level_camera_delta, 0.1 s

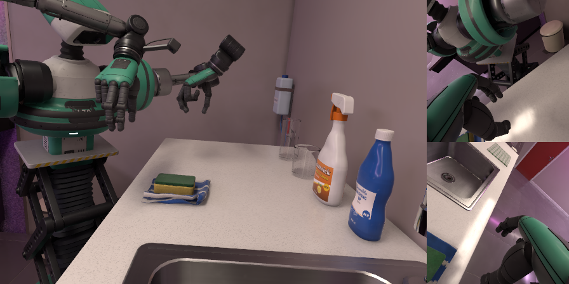R -186 120 622, 0 100 0, -5 0 -100, 83, tips 15 -2 124, 24 96 125, 6 96 126, -10 40 66, -22 39 60. L -50 127 932, 1 100 0, 100 -1 -5, 42, tips 15 -18 125, 24 -75 125, 7 -75 125, -10 -40 66, -21 -39 60. Camera 304, 2 24 97, 100 -7 0

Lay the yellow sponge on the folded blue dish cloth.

done
